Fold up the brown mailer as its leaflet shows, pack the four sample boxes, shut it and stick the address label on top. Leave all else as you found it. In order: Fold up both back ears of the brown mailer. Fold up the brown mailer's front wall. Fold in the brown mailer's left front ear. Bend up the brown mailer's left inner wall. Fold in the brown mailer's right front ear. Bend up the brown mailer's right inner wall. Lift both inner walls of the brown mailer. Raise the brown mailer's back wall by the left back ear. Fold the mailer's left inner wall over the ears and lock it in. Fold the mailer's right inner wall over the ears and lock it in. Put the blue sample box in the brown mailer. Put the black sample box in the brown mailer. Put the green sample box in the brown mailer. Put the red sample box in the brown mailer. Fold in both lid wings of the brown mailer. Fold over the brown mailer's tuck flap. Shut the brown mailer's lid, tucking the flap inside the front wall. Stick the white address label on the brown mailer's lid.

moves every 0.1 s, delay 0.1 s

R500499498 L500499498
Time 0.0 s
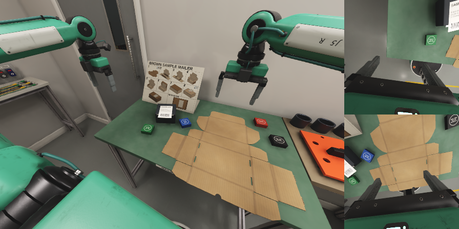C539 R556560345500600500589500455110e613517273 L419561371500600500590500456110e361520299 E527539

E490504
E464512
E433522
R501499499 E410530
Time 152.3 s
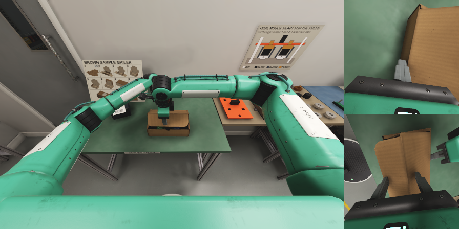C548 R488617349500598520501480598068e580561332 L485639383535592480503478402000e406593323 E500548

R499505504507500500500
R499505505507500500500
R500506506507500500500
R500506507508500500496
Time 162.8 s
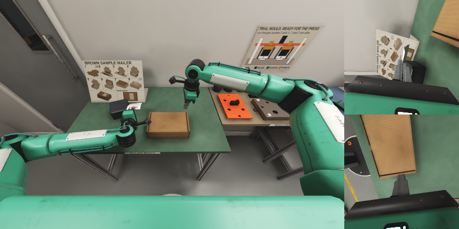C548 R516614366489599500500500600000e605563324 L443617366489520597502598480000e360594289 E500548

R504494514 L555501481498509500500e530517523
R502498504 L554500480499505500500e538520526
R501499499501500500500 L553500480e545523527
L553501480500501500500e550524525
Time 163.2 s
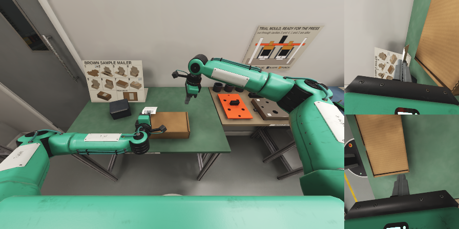C548 R517612371486599499500501600000e604563324 L466618358499522598500598478000e372601299 E500548

L552501481e553523522
L550500482e553520518
L543500484e547516514
L533500487e537512509
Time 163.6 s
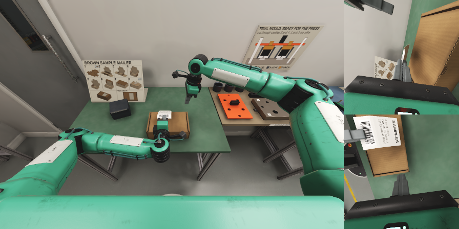C548 R517612371486599499499501600000e604562323 L488619351500522598500598478000e394611308 E500548

L518500492e521506504
L506499496
hold
hold
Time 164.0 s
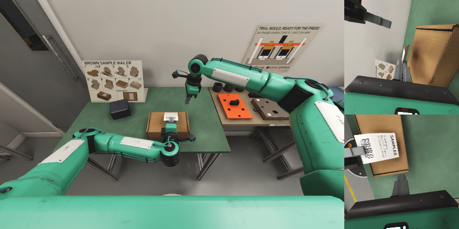C548 R517612371486599499500501600000e604562324 L495619349500522598499598478000e404614311 E500548

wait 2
R499499499 L499500500
R499499500
hold
L499499499
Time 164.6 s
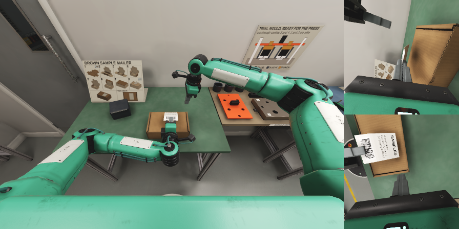C548 R517612371486599499500501600000e604562324 L494619349500522598499598478000e404614311 E500548

hold
hold
R489506497 L501506499
R477514495 L502513498
R467520494 L503517498
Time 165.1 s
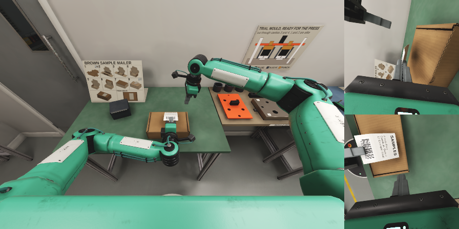C548 R516613371486599499500501600000e603563324 L494620349500522598499598478000e404615311 E500548

R464522493 L503516498
R466527493e474511509 L502513497
R472531494 L500510497
R483532496 L500509497
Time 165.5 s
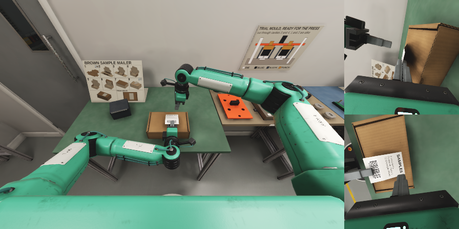C548 R502623369486599499500501600000e592568328 L496627348500522598499598478000e405618308 E500548

R492531498 L500509497
R499524499 L501509497e500501499
R500516499 L500508497e500501499
R500508499 L500505497e500501499
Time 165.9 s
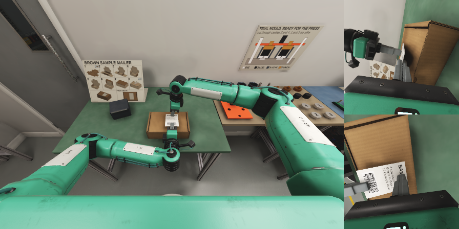C548 R497636368486599499499501600000e588574329 L496631348500522598499598478000e405619307 E500548

L500501498500500499513
L500497498
L500494498
hold
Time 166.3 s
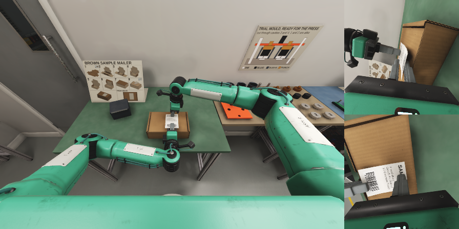C548 R497636368486599500499500600000e588574329 L496632348500522598500598478013e405619307 E500548

L500497497
L500498489
L500498478
L500497471e504514489
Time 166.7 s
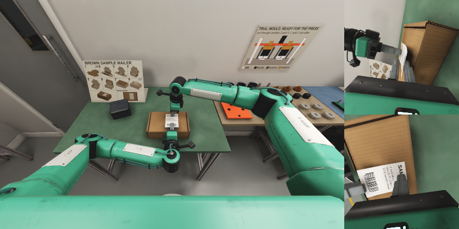C548 R497636368486599500499500600000e588574329 L496631346500522598500598478013e405620307 E500548

R500506498 L499497473e503518485
R500501492 L499499483e502513488
R500497485 L499499494e501505495
R500497477
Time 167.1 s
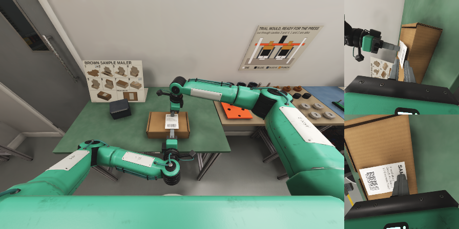C548 R497636367486599500500500600000e588574329 L496630336500522597500597478013e406626302 E500548

R501499474
R501504481
R500508492
R500508498
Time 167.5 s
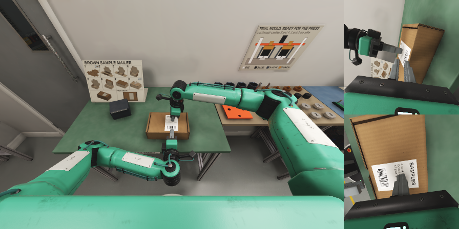C548 R497636359486599500499500600000e592575328 L496630335500522598500598478013e406626302 E500548

R500507497
R500502491
R500497482
R500497475
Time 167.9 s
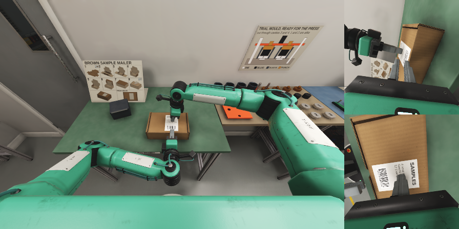C548 R497636358486599500500500600000e592575327 L496630335500522598500598478013e406626302 E500548

R501499473
R501505482e502500499
R500509493e499501500
R499508498e498504500
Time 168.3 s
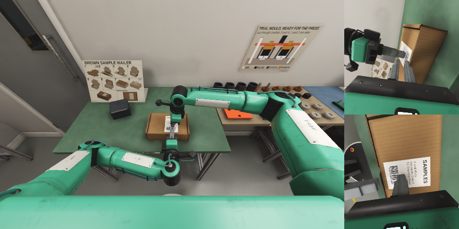C548 R497636349486599500500500600000e594575327 L496630335500522598500598478013e406626302 E500548

R500505499
R500492501
R503477504499499500510
R513463508500499500509
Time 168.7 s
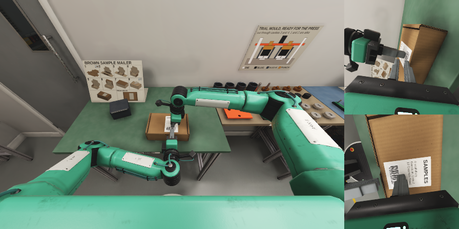C548 R498636349486599499499500600000e595575327 L496630335500522598500598478013e406626302 E500548

R526459508500500500509 L499497498501500500509
R538465508 L493488497504500500500e492505491
R545473509500500500512 L486478498508500500513e485510482
R548477508 L481471498510500500500e480511477
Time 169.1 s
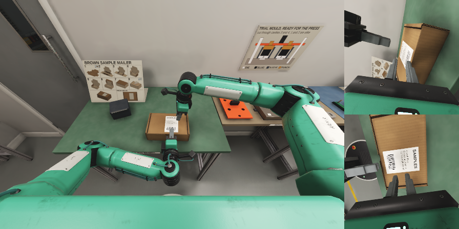C548 R507620353486599499499500600018e603567324 L494628335500520598500598480022e405627300 E500548

R548477507500500500512 L479468498512500500510e479510476
R548477508 L478468497513499500500e479509475
R546478508500500499508 L478468497512499500508e479503483
R541481507 L479470497511500500500
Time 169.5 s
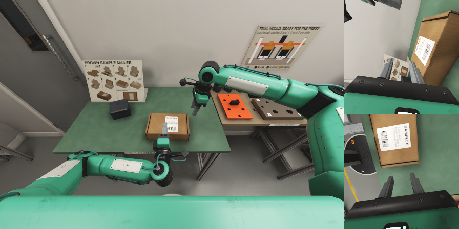C548 R528611356486599500499500600042e618563315 L486616335500504600500600496042e397631291 E500548

R534485505 L482474497510500500500
R519490503 L489484498507500500500
R507496500500500500500
hold
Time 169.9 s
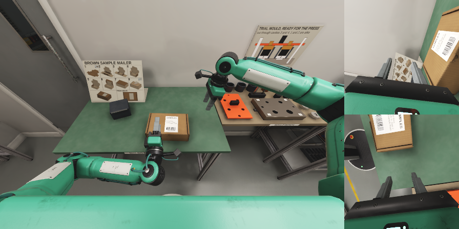C548 R542605359486599500499500600050e626560309 L480606334500492600500600508050e389629289 E500548

hold
R499499499
hold
R492502497500500500492 L495499503
R479507492e490501509 L486499510
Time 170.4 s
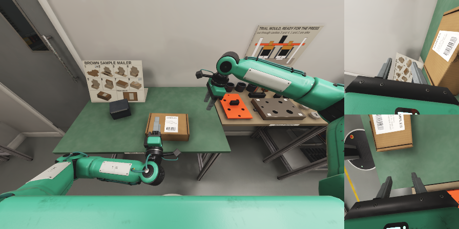C548 R542605359486599499499500600050e626560309 L479606334500491600500600509050e389629289 E500548

R466512488500501500489e482503515 L475499518
R458515485e476505519 L468499524
R454517482500501500488 L466499526
R453517482 L467498525
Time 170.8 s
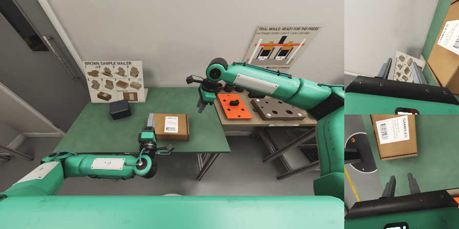C548 R530610355486599499500501600031e620561314 L471606341500491600500600509050e379622287 E500548

R453517482500501500490 L471498522e472475492
R454518482 L476499518e478478494
R456521483500500500491 L484498513
R460527485500500500500 L493499505
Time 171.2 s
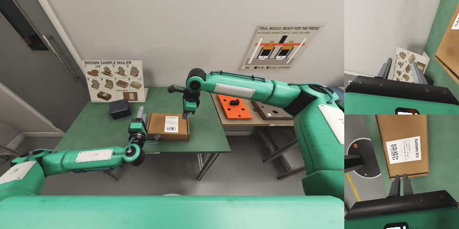C548 R513616349486599499501501600009e606565322 L459605350500491600500600509050e367612284 E500548

R470532488500501500500
R484535493
R495533497
R500525499 L501499499
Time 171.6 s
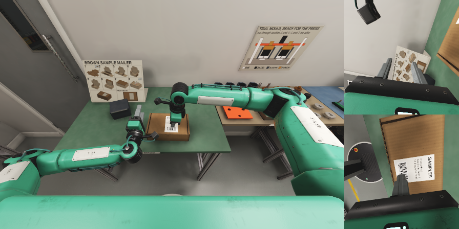C548 R497631343487599499502501600000e596573327 L456605352500491600500600509050e366611283 E500548

R500515499e500506499
hold
R501498498
R501484498
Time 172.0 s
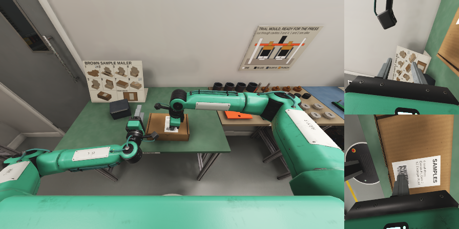C548 R497637344486599500502500600000e595576327 L456605353500491600500600509050e365611283 E500548

R506467500500500501510
R516455502500500501508
R528458504500500500509
R539468506e532480487
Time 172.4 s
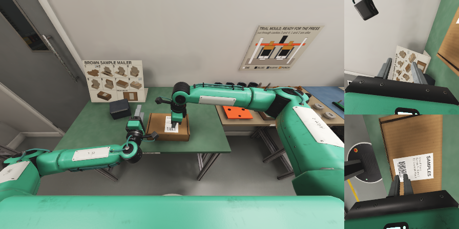C548 R500625344486599500502501600006e598570326 L456605352500491600500600509050e365611283 E500548

R546476508500500500514
R549479509
R549479509500500500512
R548479508
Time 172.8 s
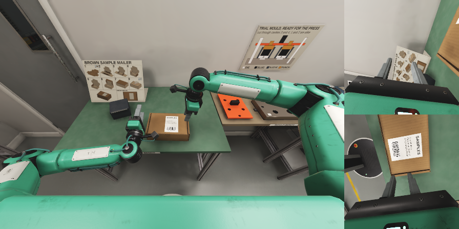C548 R518614347486599500502500600030e613563319 L456605352500491600500600509050e365611283 E500548

R544481507500500500508
R538483506e523490481
R527488504e516492486
R513494502
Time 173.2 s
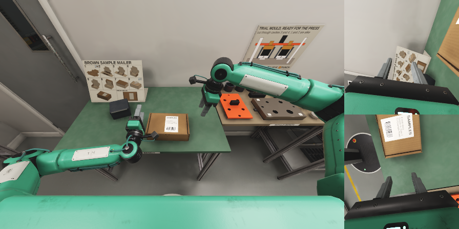C548 R536606351485599500502500600050e626559309 L456605353500491600500600509050e365611283 E500548

hold
hold
hold
hold
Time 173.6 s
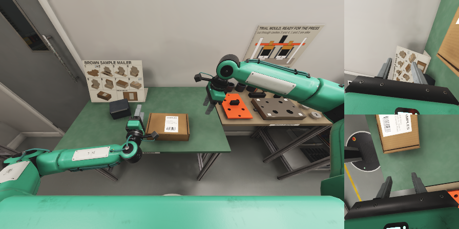C548 R540605352486599500502500600050e628559307 L456605353500491600500600509050e365611283 E500548

hold
L501499498
hold
hold
hold
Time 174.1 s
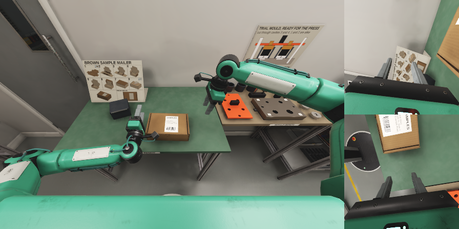C548 R539605352486599500502500600050e628559307 L457605352500491600500600509050e365611283 E500548

hold
hold
hold
hold
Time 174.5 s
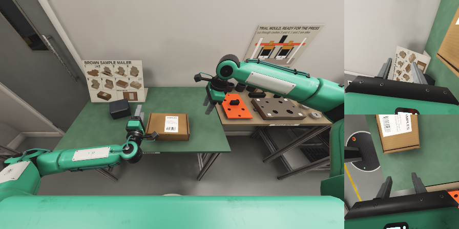C548 R539605352486599500502500600050e628559307 L456605352500491600500600509050e365611283 E500548

hold
hold
hold
hold
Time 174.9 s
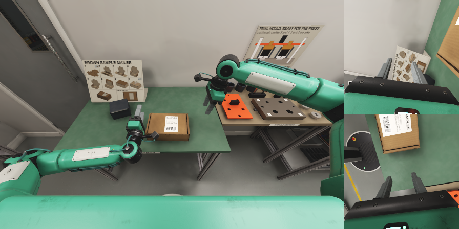C548 R539605352486599500502500600050e628559307 L456605352500491600500600509050e365611283 E500548

done
